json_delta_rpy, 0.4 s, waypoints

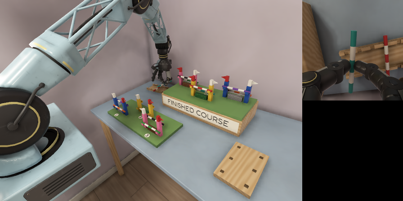R 853 271 100, 1 5 -100, 15 99 5, 3, tips 0 -15 175, 30 102 173, 0 11 177, -30 104 172. Base. Camera 114 -432 544, 56 66 -50, 72 -69 -12

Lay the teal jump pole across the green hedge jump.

{"arm": {"position": {"x": -88.8, "y": -17.0, "z": 41.9}, "rotation": {"roll": 1.5, "pitch": 0.4, "yaw": -32.8}, "grip": 0.00, "thumb": {"thumb_x": 0.0, "thumb_y": 12.5, "thumb_z": -4.9}, "index": {"index_x": 0.0, "index_y": -1.1, "index_z": 0.5}, "middle": {"middle_x": 0.0, "middle_y": -19.5, "middle_z": -8.9}, "ring": {"ring_x": 0.0, "ring_y": -5.8, "ring_z": 2.8}}}
